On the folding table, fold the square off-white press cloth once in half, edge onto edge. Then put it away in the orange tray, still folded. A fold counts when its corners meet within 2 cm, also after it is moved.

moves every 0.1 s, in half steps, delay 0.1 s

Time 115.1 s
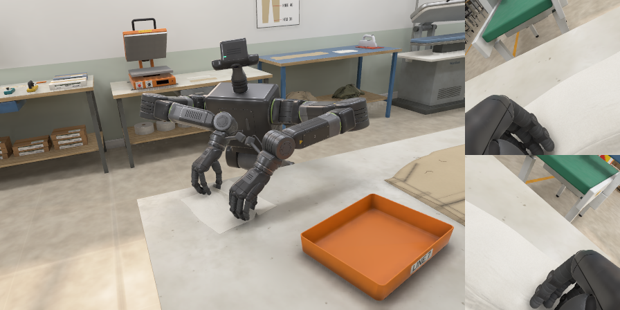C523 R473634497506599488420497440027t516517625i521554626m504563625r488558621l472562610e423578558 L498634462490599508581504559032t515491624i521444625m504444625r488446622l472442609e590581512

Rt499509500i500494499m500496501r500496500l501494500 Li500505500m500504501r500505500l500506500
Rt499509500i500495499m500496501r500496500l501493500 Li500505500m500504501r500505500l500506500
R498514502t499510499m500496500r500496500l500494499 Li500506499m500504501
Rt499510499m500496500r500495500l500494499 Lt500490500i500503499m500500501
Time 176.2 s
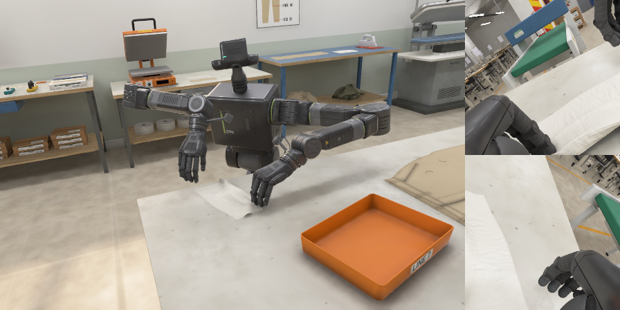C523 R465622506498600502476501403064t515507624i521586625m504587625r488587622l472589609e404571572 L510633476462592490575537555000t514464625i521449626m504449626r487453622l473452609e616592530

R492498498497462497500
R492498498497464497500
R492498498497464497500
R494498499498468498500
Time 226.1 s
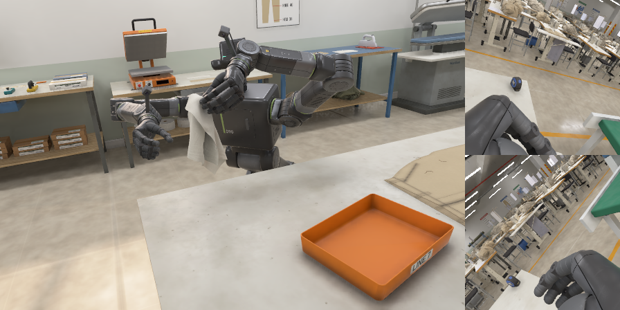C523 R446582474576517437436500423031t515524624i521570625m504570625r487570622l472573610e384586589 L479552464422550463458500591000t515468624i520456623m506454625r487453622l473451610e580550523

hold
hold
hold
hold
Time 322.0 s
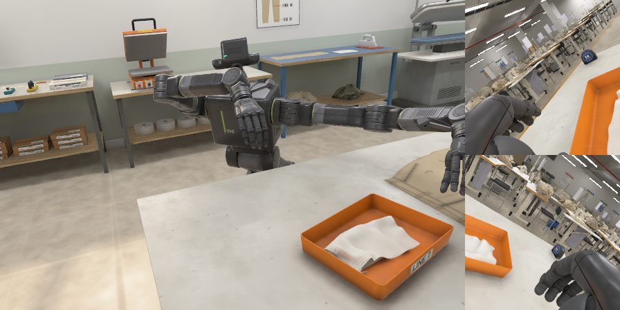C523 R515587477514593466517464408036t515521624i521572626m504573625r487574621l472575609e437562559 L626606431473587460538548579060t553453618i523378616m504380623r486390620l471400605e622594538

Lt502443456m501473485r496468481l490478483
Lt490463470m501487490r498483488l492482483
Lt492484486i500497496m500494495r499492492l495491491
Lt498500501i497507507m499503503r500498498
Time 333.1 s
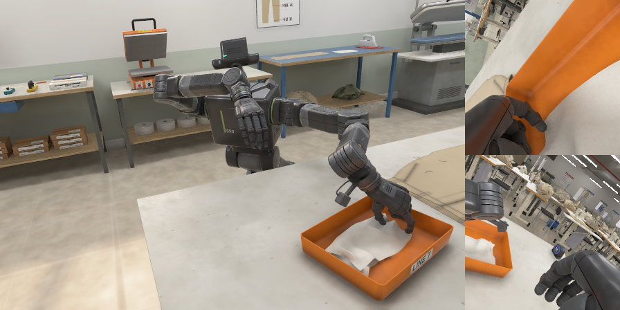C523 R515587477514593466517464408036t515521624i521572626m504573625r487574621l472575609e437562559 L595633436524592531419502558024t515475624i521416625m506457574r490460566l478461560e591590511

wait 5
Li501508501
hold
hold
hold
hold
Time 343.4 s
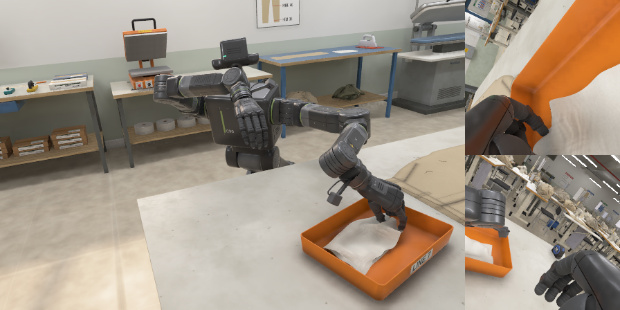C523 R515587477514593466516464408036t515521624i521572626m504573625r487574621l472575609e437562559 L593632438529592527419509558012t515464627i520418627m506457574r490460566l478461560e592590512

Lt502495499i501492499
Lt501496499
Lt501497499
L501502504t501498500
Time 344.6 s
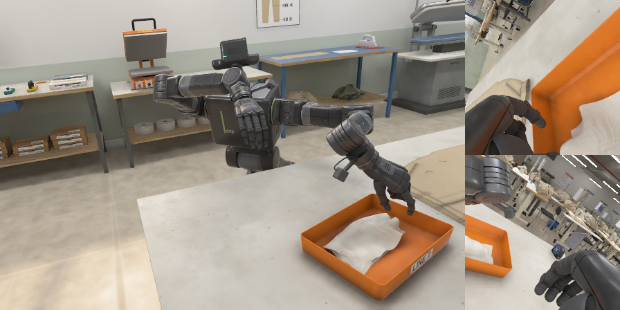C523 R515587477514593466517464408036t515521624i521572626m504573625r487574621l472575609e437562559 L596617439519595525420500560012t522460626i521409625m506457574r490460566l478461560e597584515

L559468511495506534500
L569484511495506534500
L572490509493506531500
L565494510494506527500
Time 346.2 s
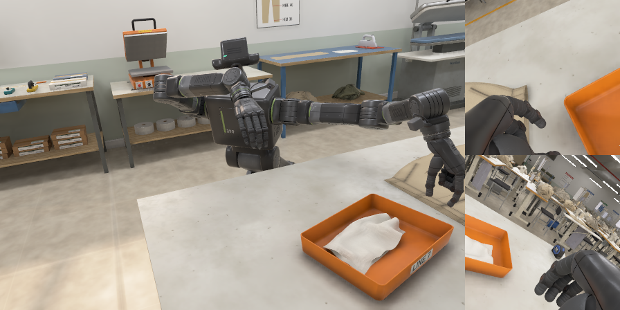C523 R515587477514593466517464408036t515521624i521572626m504573625r487574621l472575609e437562559 L623614441477597507439480577012t523460626i521409625m506457574r490460566l478461560e616589531

L519500496471520512500
L519500496471520512500
L521500496471520512500
L521500496471520512500
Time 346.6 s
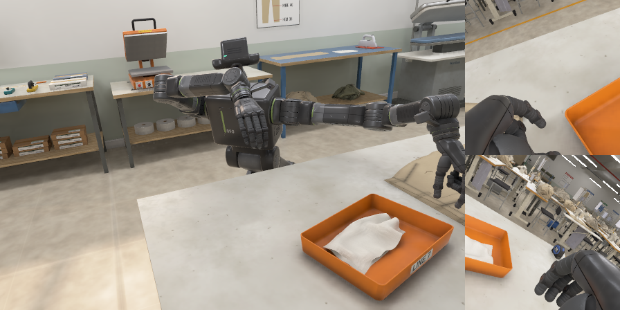C523 R515587477514593466517464408036t515521624i521572626m504573625r487574621l472575609e437562559 L627615438468594491453492588012t523460626i521409625m506457574r490460566l478461560e623593539

L521502496471518512500
L519502496473518513500
L519500498475518511500
L517500498477516509500
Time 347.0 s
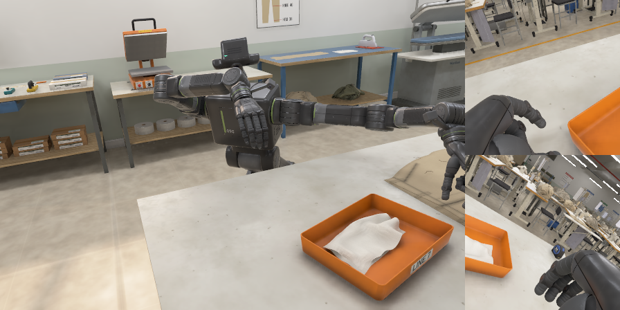C523 R515587477514593466517464408036t515521624i521572626m504573625r487574621l472575609e437562559 L631615437458588478465507594012t523460626i521409625m506457574r490460566l478461560e626596544

L513500499480512508500
L510500500484510507500
L508498500489508506500
L504498501493504503500
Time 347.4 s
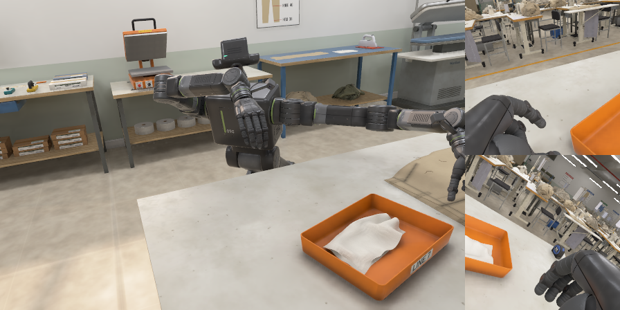C523 R515587477514593466517464408036t515521624i521572626m504573625r487574621l472575609e437562559 L634616436453584472472515595012t523460626i521409625m506457574r490460566l478461560e627596545

hold
hold
hold
L484492501508500493500
L467488499516498485500
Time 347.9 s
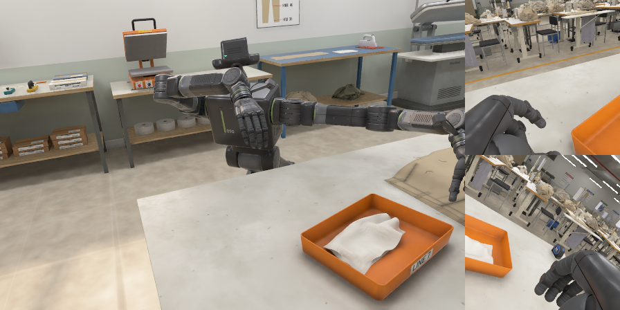C523 R515587477514593466517464408036t515521624i521572626m504573625r487574621l472575609e437562559 L634616435452583471472517595012t523460626i521409625m506457574r490460566l478461560e626596545

L454482496521498478500
L452482496524498476500
L448482495524496474500
L448484495526496473500
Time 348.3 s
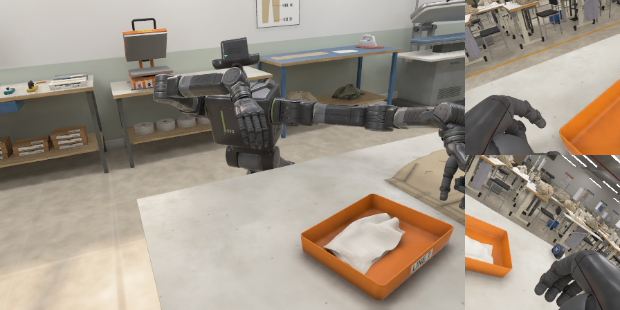C523 R515587477514593466516464408036t515521624i521572626m504573625r487574621l472575609e437562559 L627614435464591482473508596012t523460626i521409625m506457574r490460566l478461560e624595540

L447484497526498473500
Re509502498 L447486499526498473500e459468454
L446490503526496473500
L448490505526496473500
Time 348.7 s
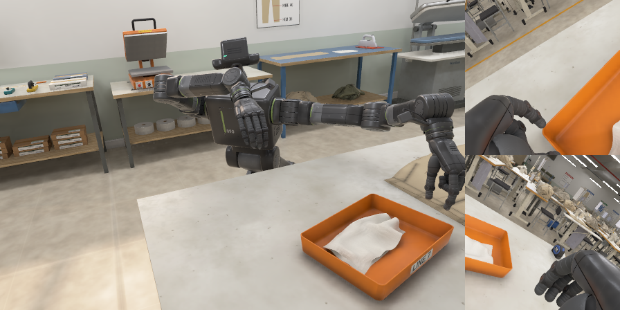C523 R515588477514593466516464408036t515521624i521572626m504573625r487574621l472575609e437562559 L615612434485599502470493595012t523460626i521409625m506457574r490460566l478461560e615588529

L447496507526496473500
L447502509527498471500
L446506513526498473500
L445510517526496473500
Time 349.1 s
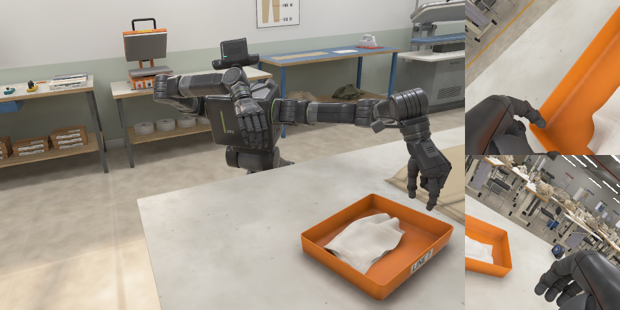C523 R515587477514593466517464408036t515521624i521572626m504573625r487574621l472575609e437562559 L607612435502598519466483592012t523460626i521409625m506457574r490460566l478461560e608585523

L449518518526496473500
L451530516526498475500
L464546513518498481500
L479558510510498490500e490514492
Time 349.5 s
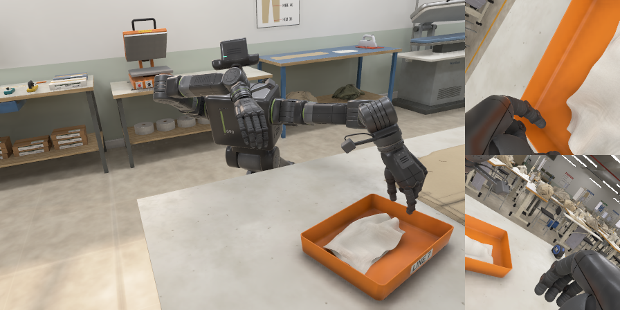C523 R515587477514593466517464408036t515521624i521572626m504573625r487574621l472575609e437562559 L597616439519591537460473587012t523460626i521409625m506457574r490460566l478461560e598583516

L492554507
L497540505
L499526504500500500500
L497516503
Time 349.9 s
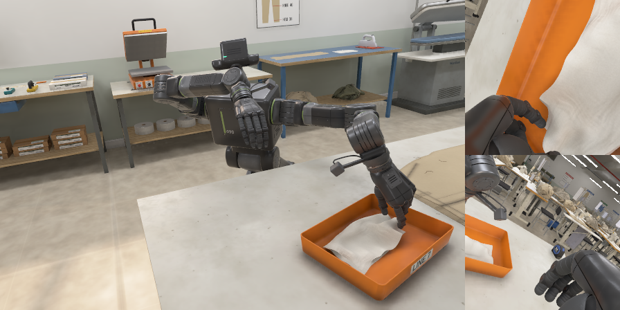C523 R515587477514593466517464408036t515521624i521572626m504573625r487574621l472575609e437562559 L594627440523588542457471586012t523460626i521409625m506457574r490460566l478461560e598586515

L498508502
L500506502
hold
L499504504i500499500
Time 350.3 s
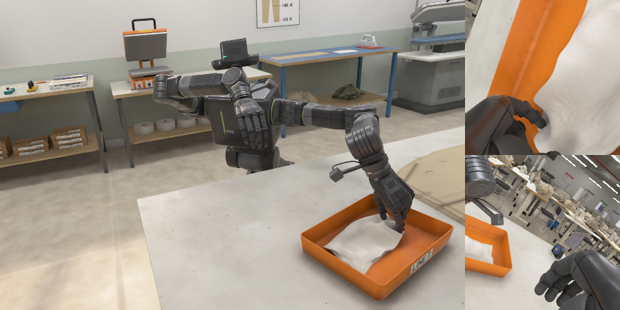C523 R515587477514593466517464408036t515521624i521572626m504573625r487574621l472575609e437562559 L594630440523588541458471586011t523460626i521410625m506457574r490460566l478461560e598587515

Li500498500
L501502504
Li502497500
Li502496500
Li503495500
hold
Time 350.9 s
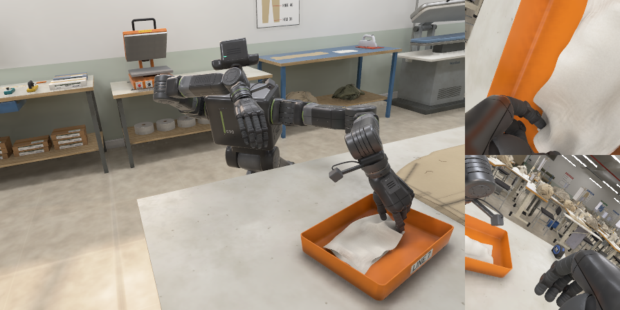C523 R515587477514593466517464408036t515521624i521572626m504573625r487574621l472575609e437562559 L594630440523588541457472586011t523460626i521410626m506457574r490460566l478461560e598587515

Li503494500
L504502501
L508502500i502494499
L513504497i501493498
L515504497i499493498
L517502498i498493498
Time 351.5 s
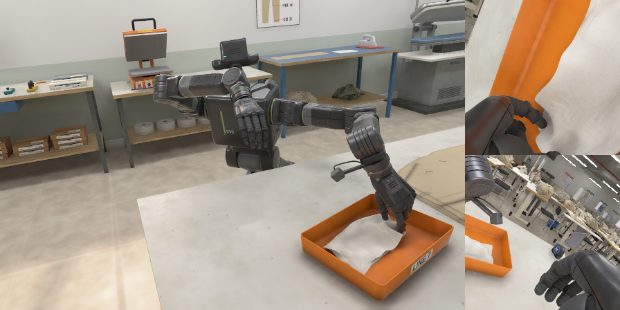C523 R515587477514593466516464408036t515521624i521572626m504573625r487574621l472575609e437563559 L595630439523588541458471586011t523460626i522410625m506457574r490460566l478461560e598587515

L519502496i497493499
L519502496i498496500
L517500496i500501501
L515500497i503505502
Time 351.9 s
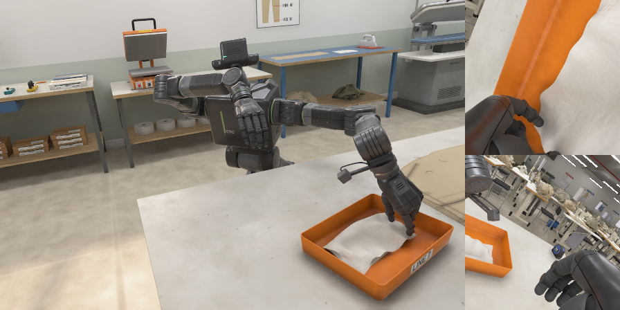C523 R515587477514593466517464408036t515521624i521572626m504573625r487574621l472575609e437562559 L599630437523588541458471586013t523460626i519406624m506457574r490460566l478461560e597588515

L515500499i505505502
L512502501i505505502
hold
L505504505i501499500
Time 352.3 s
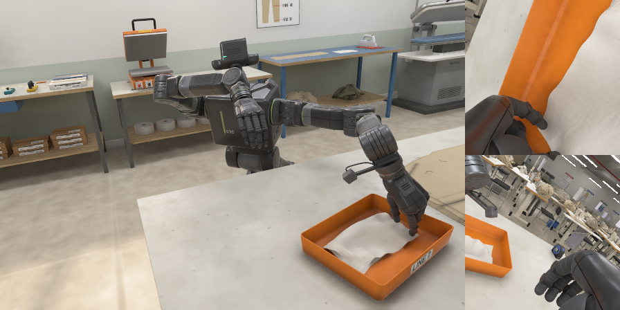C523 R515587477514593466517464408036t515521624i521572626m504573625r487574621l472575609e437562559 L601629436523588541458472586010t523460626i523413627m506457574r490460566l478461560e596587514

L503504505i498495498
Li495494498
Li495495498
Li495493498
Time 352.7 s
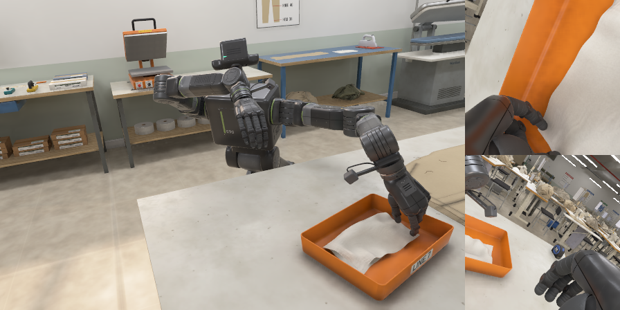C523 R515587477514593466517464408036t515521624i521572626m504573625r487574621l472575609e437562559 L602630436523588541458471586010t523460626i521412626m506457574r490460566l478461560e596588514

Li498492498
Li502492499
L499496504i506497501
L499490504i506504502
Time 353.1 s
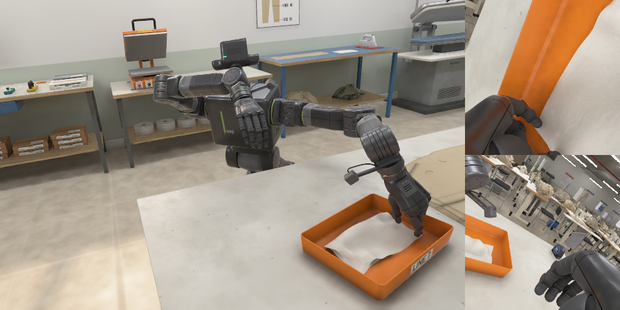C523 R515587477514593466517464408036t515521624i521572626m504573625r487574621l472575609e437562559 L602630436523588541457471586013t523460626i517406624m506457574r490460566l478461560e596588514

L499484504i505505502
L499484504i505507502
L498486508i500503501
L498494508i498500500
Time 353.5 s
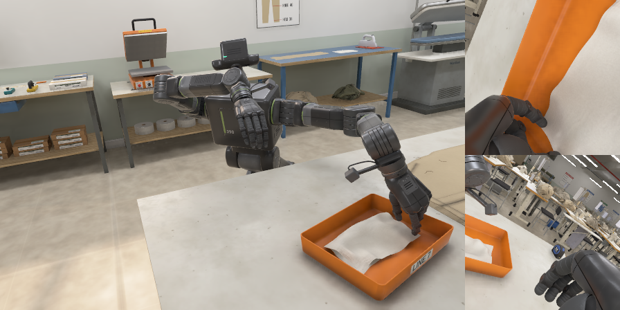C523 R515588477514593466517464408036t515521624i521572626m504573625r487574621l472575609e437562559 L602628436523588542457471586011t523460626i525411626m506457574r490460566l478461560e596587515

L500500508i497498499
L499508506i498498499
L499510504
L499508504
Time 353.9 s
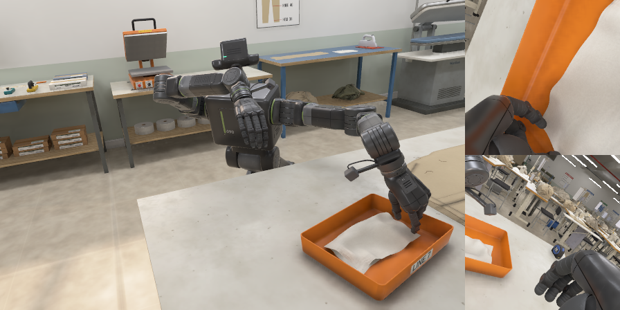C523 R515587477514593466517464408036t515521624i521572626m504573625r487574621l472575609e437562559 L602629437523588542457471586011t523460626i522410626m506457574r490460566l478461560e597587515

L499504504
hold
hold
Li501499500
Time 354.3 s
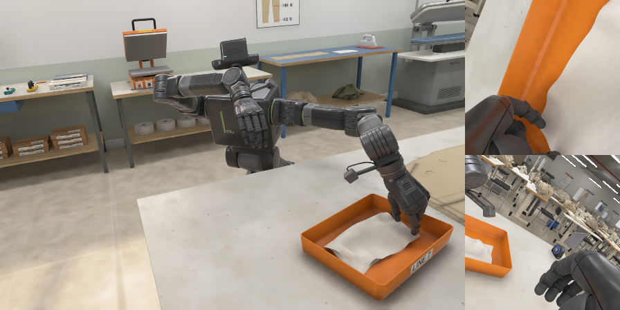C523 R515587477514593466517464408036t515521624i521572626m504573625r487574621l472575609e437562559 L602630437523588541458471586011t523460626i521410625m506457574r490460566l478461560e598588515

Li501498500
Li502498500
Li502497500
L499500504
L499492504i502496500
L497482503
L487478501
L478482499i499502500
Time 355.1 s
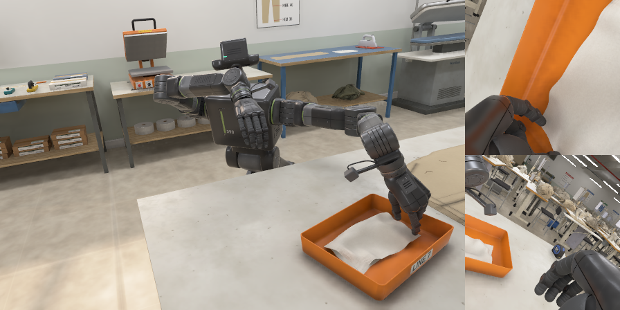C523 R515588477514593466517464408036t515521624i521572626m504573625r487574621l472575609e437562559 L601627437523588541458471586013t523460626i523406625m506457574r490460566l478461560e597587515

L473492500
L475502501i498503500
L484512501
L494518501
